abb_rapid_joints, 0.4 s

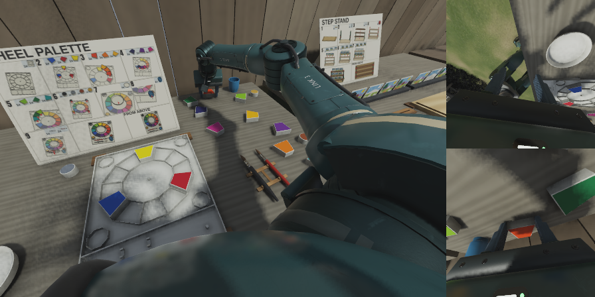R joints 96 37 -110 44 -90 63 -139, 678 -442 20, 35 -21 -91, 52 85 0, 57. L joints 144 78 -126 117 -52 108 91, 286 326 156, -32 -20 -93, 73 -68 -10, 58. Torso joints 274. Base. Head -39 46. Camera 92 -51 383, 54 -44 -72, -63 -78 0
T_ROB_R: MoveAbsJ [95.7,37.2,-110.4,43.7,-90.2,62.9,-139.2], vmax, fine, tool0;
T_ROB_R: g_MoveTo 57.1;
T_ROB_L: MoveAbsJ [143.9,78.2,-125.8,116.8,-51.6,107.9,90.6], vmax, fine, tool0;
T_ROB_L: g_MoveTo 58.2;
Set_torso [274.1];
Set_base [0.0,0.0,0.0];
Set_head [-39.0,45.8];

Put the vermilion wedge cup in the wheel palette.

T_ROB_R: MoveAbsJ [97.4,41.0,-111.5,51.2,-92.1,62.9,-135.3], vmax, fine, tool0;
T_ROB_R: g_MoveTo 54.7;
Set_base [0.0,-0.1,0.0];
Set_head [-38.9,45.7];
